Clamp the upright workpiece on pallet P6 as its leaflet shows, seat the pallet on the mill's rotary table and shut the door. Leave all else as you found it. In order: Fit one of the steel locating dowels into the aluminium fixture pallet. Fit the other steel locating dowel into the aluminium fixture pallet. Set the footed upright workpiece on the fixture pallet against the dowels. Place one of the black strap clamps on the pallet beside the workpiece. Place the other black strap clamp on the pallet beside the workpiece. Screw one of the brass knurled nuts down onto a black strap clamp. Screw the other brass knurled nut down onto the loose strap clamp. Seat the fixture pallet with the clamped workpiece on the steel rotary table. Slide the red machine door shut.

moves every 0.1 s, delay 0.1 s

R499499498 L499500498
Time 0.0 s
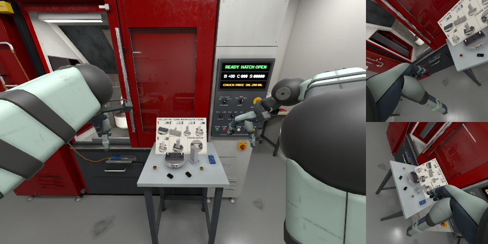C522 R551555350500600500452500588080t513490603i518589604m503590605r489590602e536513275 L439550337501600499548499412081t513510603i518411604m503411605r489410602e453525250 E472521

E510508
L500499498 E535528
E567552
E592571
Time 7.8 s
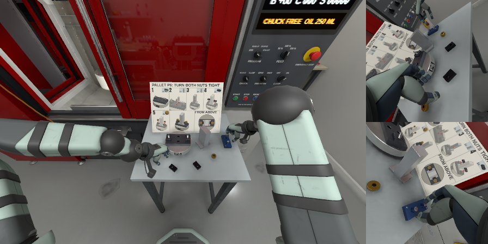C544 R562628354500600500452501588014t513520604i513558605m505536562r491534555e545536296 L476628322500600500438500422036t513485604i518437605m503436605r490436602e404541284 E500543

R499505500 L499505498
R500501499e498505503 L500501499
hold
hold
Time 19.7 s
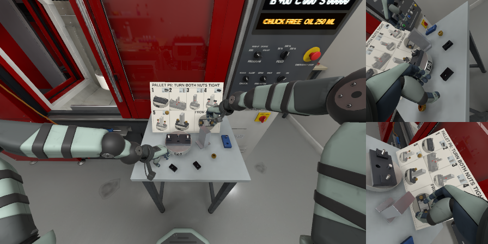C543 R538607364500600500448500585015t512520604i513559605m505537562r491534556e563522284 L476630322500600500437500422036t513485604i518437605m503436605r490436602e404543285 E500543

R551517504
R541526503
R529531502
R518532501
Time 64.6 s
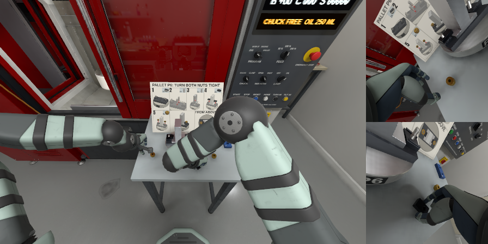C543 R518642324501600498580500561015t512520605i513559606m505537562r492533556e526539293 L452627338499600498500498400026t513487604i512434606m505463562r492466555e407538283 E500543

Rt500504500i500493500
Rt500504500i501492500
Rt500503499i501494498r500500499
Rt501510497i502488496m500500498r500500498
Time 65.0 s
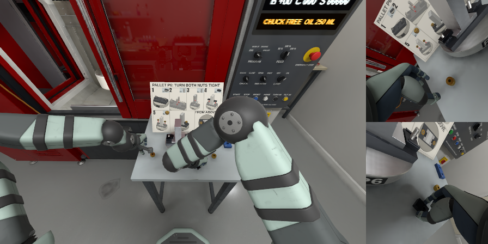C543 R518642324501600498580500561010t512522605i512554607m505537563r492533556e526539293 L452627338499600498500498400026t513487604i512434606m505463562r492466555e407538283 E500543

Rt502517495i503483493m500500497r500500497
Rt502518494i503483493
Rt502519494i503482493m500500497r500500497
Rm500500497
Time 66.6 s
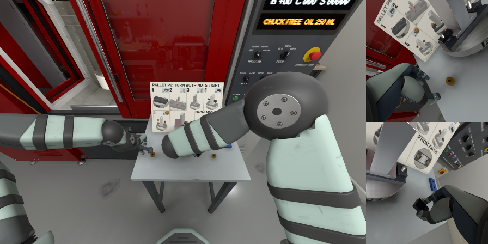C543 R515619330502600498569501573009t512524604i513553606m505538553r492535547e533526285 L452627338499600498500498400026t513487604i512434606m505463562r492466555e407538283 E500543

R491483528500474500500
R492491528501474501500
R492495527501474501500e519504509
R493498525500476501500
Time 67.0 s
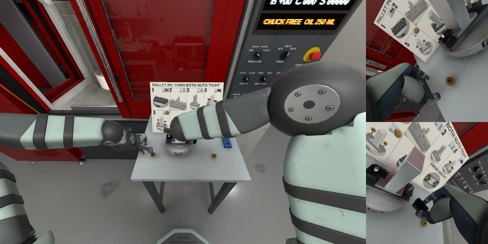C543 R511613342502600499538501593009t514523605i515552606m505538552r491536547e539522283 L452627338499600498500498400026t513487604i512434606m505463562r492466555e407538283 E500543

R494501522500479501500
R494502519501482501500
R495504516501485500500
R496506513500489500500
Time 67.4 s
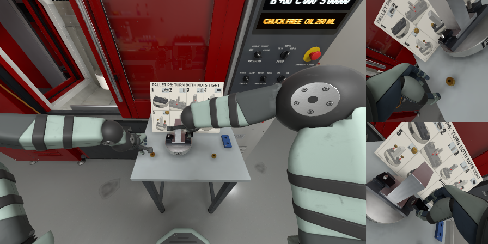C543 R508613351502600499509501600009t514523605i515552606m505538552r491536547e545524287 L452627337499600498500498400026t513487604i512434606m505463562r492466555e406537283 E500543

R497508509500493500500
R499506505500496501500
R500503502
hold
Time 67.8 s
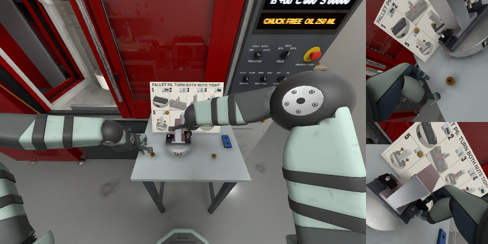C544 R507616355502600499500501600009t514523605i515552606m505538552r491536547e546527289 L452627337499600498500498400026t513487604i512434606m505463562r492466555e406537282 E500543

hold
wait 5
R500500498
R499502499
R498503499
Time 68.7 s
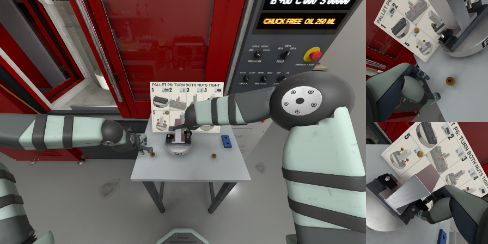C543 R507617355501600499500501600009t514523605i515552606m505538552r491536547e546527290 L452627337499600498500498400026t513487604i512434606m505463562r492466555e406537283 E500543

R497503500
R498504499
R500504499
R501505498
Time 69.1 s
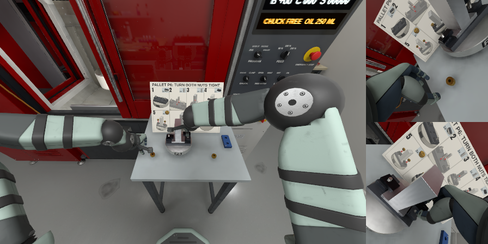C543 R505618355501600499500501600009t514523605i515552606m505538552r491536547e545528291 L452627337499600498500498400026t513487604i512434606m505463562r492466555e406537283 E500543

R501505498
R501505499
R501504499
R501504499
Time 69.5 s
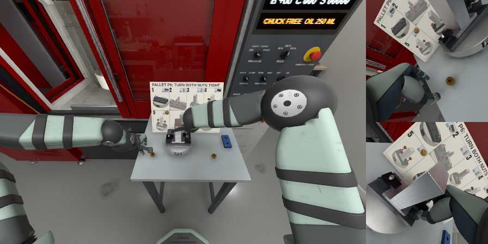C544 R505621355501600499500501600009t514523605i515552606m505538552r491536547e544530292 L452627337499600498500498400026t513487604i512434606m505463562r492466555e406537283 E500543

R501505498
R501505498
R501504499
R501503499
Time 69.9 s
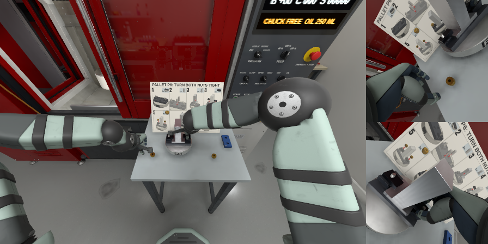C543 R505623355501600499500501600009t514523605i515552606m505538552r491536547e544531292 L452627337499600498500498400026t513487604i512434606m505463562r492466555e406537283 E500543

R501502499
R501503498
R501499499
hold
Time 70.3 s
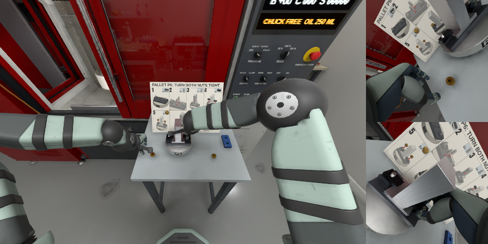C543 R505624356501600500500500600009t514523605i515552606m505538552r491536547e544531293 L452627338499600498500498400026t513487604i512434606m505463562r492466555e406538283 E500543

hold
hold
hold
hold
Rt501511497i500490497 L505496499
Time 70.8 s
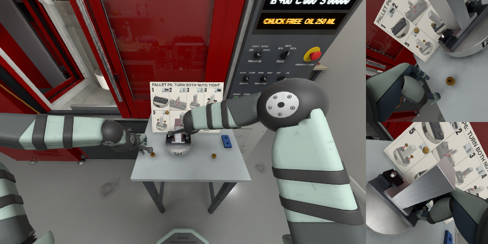C543 R505623355501600499500501600009t514523605i515552606m505538552r491536547e544531293 L452627337499600498500498400026t513487604i512434606m505463562r492466555e406537283 E500543

Rt500502500i500498500 L509494499
R501499498t500499500i500501500 L515499500
R501498498 L517508500
R501491499t500499500i500500499 L514513500
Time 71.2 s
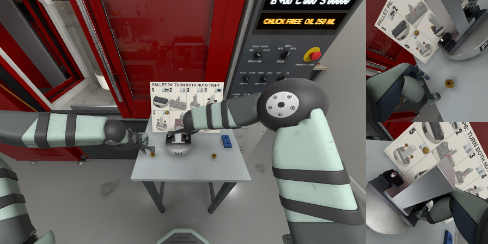C543 R505623355501600499500501600011t514522605i514554606m505538552r491536547e544531293 L455626338499600498500498400026t513487604i512434606m505463562r492466555e409536284 E500543

R503485497500499500500t500499500i500500499 L509512499
R509485490502493502500t500496500i500504500 L504508498
R514490481504487503500t499493500i499509500m500499504r500499504 L502505498501500500500
R513497476504483504500i499509500m500500505
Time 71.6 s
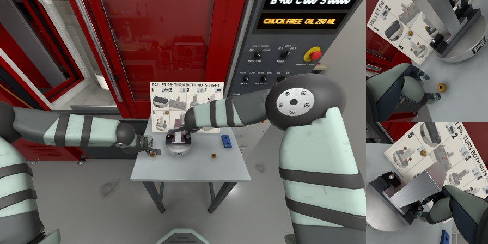C544 R507619354501600500496500600013t514520605i514555605m505538552r491536547e548528290 L459631338499600498500498400026t513487604i512434606m505463562r492466555e414538288 E500543

R505501473504481506500t499497500i499506500m500500505r500499504
R497505473505480506500m500500505r501499505
R491508475505481506500i499501500m500500504
R487512478503484505500m500499504r500499504
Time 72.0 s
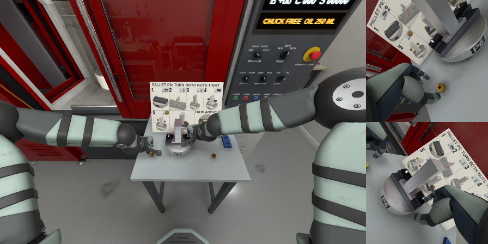C543 R508619344493600506470492595023t513515605i513563606m505537558r491535551e561525287 L459631338499600499500499400026t513487604i512434606m505463562r492466555e413538289 E500543

R485515483502489504500
R486516489501493502500
R489514493
R492510496
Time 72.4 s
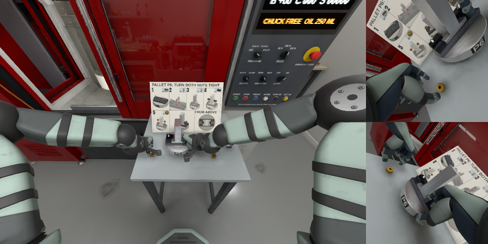C543 R503625337486599508455487588022t513515605i513564605m505536562r491534555e564529291 L459631338499600499500499400026t513487604i512434606m505463562r492466555e414538289 E500543

R496505497
hold
R500500499
R500500499 L501499499
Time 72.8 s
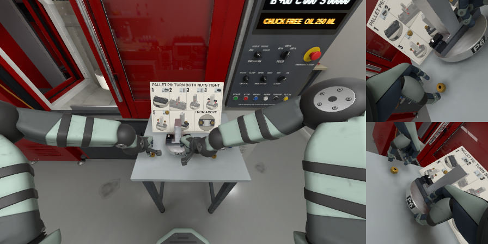C543 R501628336486599507454487588022t513515605i513564605m505536562r491534555e562530292 L459631338499600499500499400026t513487604i512434606m505463562r492466555e414538289 E500543

R500500499500499500500
hold
hold
hold
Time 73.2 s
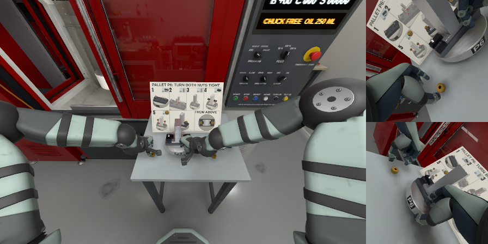C543 R500628336486599507453487587022t513515605i513564605m505536562r491534555e562531293 L459631338499600499500499400026t513487604i512434606m505463562r492466555e414538289 E500543

R500503499 L500503499
R500506499501500501500 L500507500
R500508500 L500512500499500500500
R500509500 L500514500
R500509499 L500515500
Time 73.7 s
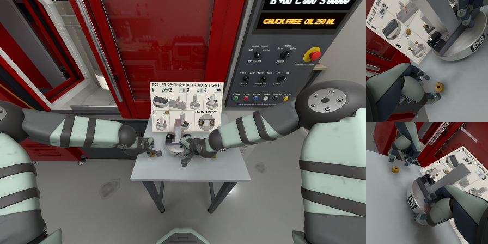C543 R500630336485599508453486587022t513515605i513564605m505536562r491534555e562532294 L459634338499600498500498400026t513487604i512434606m505463562r492466555e414540290 E500543

R501507498 L500514499
R501505499 L501511498
R501506498 L501509498
R501508499 L500507500
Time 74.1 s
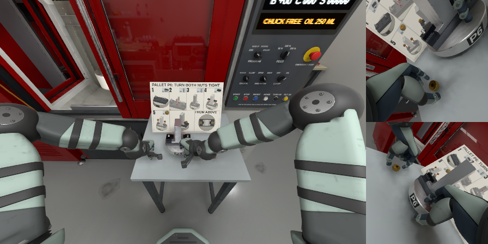C543 R500632337485598509454485587022t513515605i513564605m505536562r491534555e562534296 L459640338499600498500498400026t513487604i512434606m505463562r492466555e415543293 E500543

R501509499 L500505501
hold
L500501500
hold
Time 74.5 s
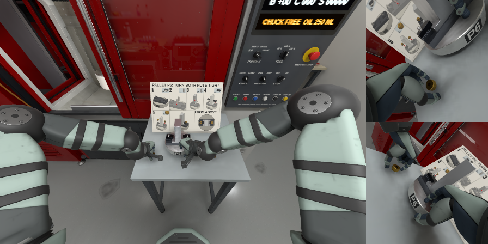C543 R500633337484598510454483587022t513515605i513563605m505536562r491534555e562535297 L459642339499600498500498400026t513487604i512434606m505463562r492466555e415545295 E500543

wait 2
Ri500501501
hold
L500500501
Ri500502501
L500500501
hold
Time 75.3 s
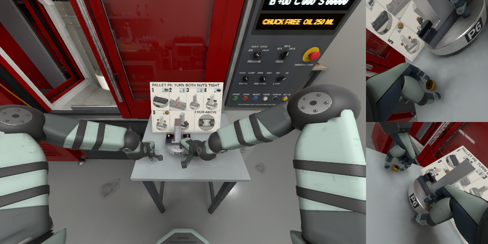C543 R500633338484598510454483587022t513515605i513563605m505536562r491534555e562535297 L459642339499600498500498400026t513487604i512434606m505463562r492466555e415545295 E500543

hold
Lt500496500i500504500
Lt500495500i500506500
Lt500495500
Ri500503501 Lt500496500i500506500
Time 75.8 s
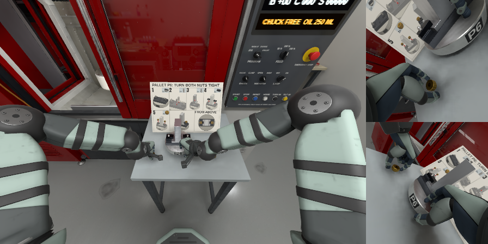C543 R500633338484598510454483587022t513515605i513563605m505536562r491534555e562535297 L459642339499600498500498400020t513484604i513439606m506463562r492466555e415545295 E500543

Lt500496500i500506500
Lt500496500i500506500
Lt500496500i501506500
Lt500496500i501507500
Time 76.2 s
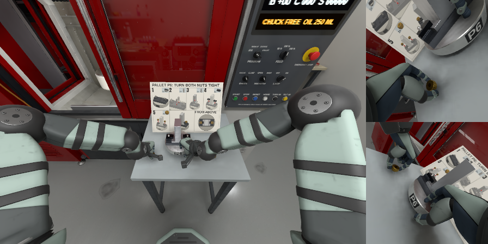C543 R500633338484598510454483587022t513515605i513563605m505536562r491534555e562535297 L459642339499600498500498400013t513480604i513444606m506463562r492466555e415545295 E500543

Lt500497499i501505498
Lt500490497i501511496m500500498r500500498
Lt501483495i502516494m500500497
Ri500504501 Lt502482495r500500497
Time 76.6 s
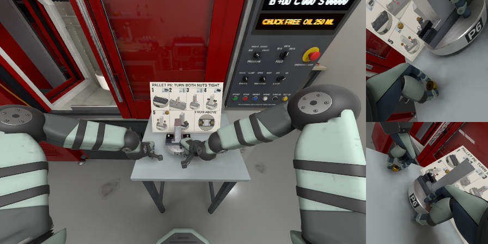C543 R500633338484598510454483587022t513515605i513563605m505536562r491534555e562535297 L459642339499600498500498400012t512479604i513447605m506463561r492466554e415545295 E500543

Li503516494m500500497
Lm500500497r500500498
Lr500500498
Lm500500497r500500498
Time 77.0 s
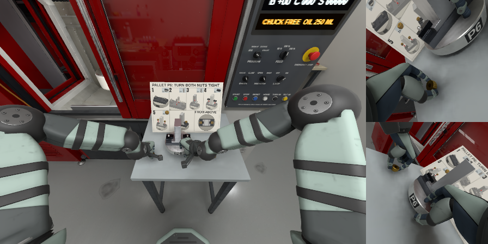C543 R500633338484598510454483587022t513515605i513563606m505536562r491534555e562535297 L459642339499600498500498400011t513479604i513447605m506463558r492466552e415545295 E500543

Ri500504500
R501510498 L500497500m500500498r500500498
L500492500m500500498r500499498
R502511497 L500485500
R503512497 L500479500
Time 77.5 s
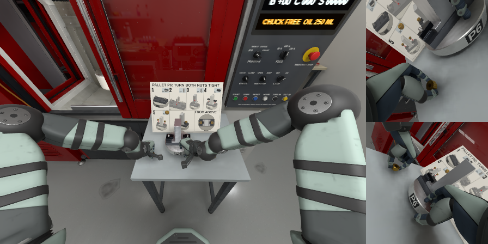C543 R500633337484598510454483587022t513515605i513564605m505536562r491534555e562535297 L459641339499600498500498400011t513479604i514447605m506463555r492466549e415544294 E500543

R503512497 L501472501m500499498r500499499e496486489
R502512497 L503466503
L507461507
Ri500501501 L512457512
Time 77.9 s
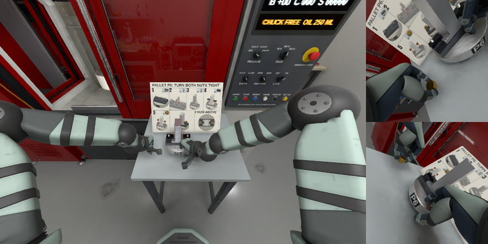C543 R500633337483598511454482587023t513515605i513566605m505536562r491534555e562536297 L459630340499600498500498400011t513479604i514447605m506462553r492465548e414538290 E500543

L518461518
Ri500500502 L524472523t503482495r500499499
Ri500499502 L527484525
L526495525501500500500
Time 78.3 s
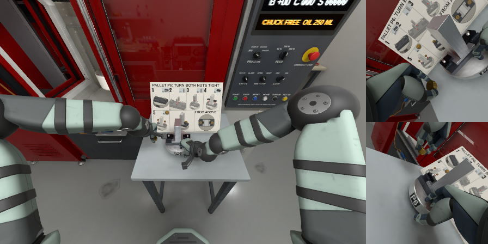C543 R500633337483598511454482587023t513515605i513566605m505536562r491534555e562536298 L466615347499600498500498400011t513479604i514447605m506462552r492464547e420531288 E500543

Ri500499501 L521503520
Ri500499500 L514508515
L509508510
Ri500499499 L505507506
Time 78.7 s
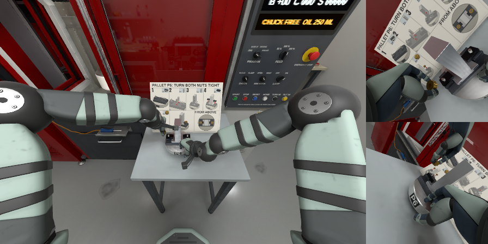C543 R500633337483598511454482587023t513515605i513565606m505536562r491534555e562535297 L475615355499600499500499400011t513479604i514447605m506462552r492464547e430532293 E500543

L502504503
Ri500498500
R502512498
hold
